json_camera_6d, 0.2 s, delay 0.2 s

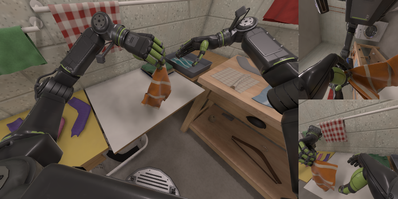R 169 -188 463, -62 75 22, -62 -64 46, 80, tips 15 -1 124, 21 94 125, 4 95 125, -13 95 122, -28 96 106. L 34 -130 380, 73 32 60, -49 -38 79, 0, tips 18 -44 122, 22 -59 126, 5 -59 125, -13 -53 121, -28 -55 110. Base. Head 12 48. Camera 503, 0 -67 -74
{"right": {"position": [0.169, -0.188, 0.463], "rotation": [-0.486, -0.147, -0.862, -0.615, -0.643, 0.456], "gripper": 0.080, "thumb": [0.015, -0.001, 0.124], "index": [0.021, 0.094, 0.125], "middle": [0.004, 0.095, 0.125], "ring": [-0.013, 0.095, 0.122], "little": [-0.028, 0.096, 0.106]}, "left": {"position": [0.034, -0.130, 0.380], "rotation": [-0.483, 0.868, 0.116, -0.488, -0.376, 0.788], "gripper": 0.000, "thumb": [0.018, -0.044, 0.122], "index": [0.022, -0.059, 0.126], "middle": [0.005, -0.059, 0.125], "ring": [-0.013, -0.053, 0.121], "little": [-0.028, -0.055, 0.110]}, "base": [0.000, 0.000, 0.000], "head": [0.208, 0.838]}

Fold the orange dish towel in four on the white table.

{"right": {"position": [0.169, -0.188, 0.463], "rotation": [-0.486, -0.147, -0.861, -0.615, -0.643, 0.457], "gripper": 0.080, "thumb": [0.015, 0.000, 0.124], "index": [0.021, 0.094, 0.125], "middle": [0.004, 0.095, 0.125], "ring": [-0.013, 0.095, 0.122], "little": [-0.028, 0.096, 0.106]}, "left": {"position": [0.035, -0.130, 0.380], "rotation": [-0.483, 0.868, 0.116, -0.487, -0.376, 0.788], "gripper": 0.000, "thumb": [0.017, -0.059, 0.115], "index": [0.021, -0.045, 0.121], "middle": [0.005, -0.054, 0.122], "ring": [-0.013, -0.053, 0.121], "little": [-0.028, -0.056, 0.110]}, "base": [0.000, 0.000, 0.000], "head": [0.209, 0.838]}
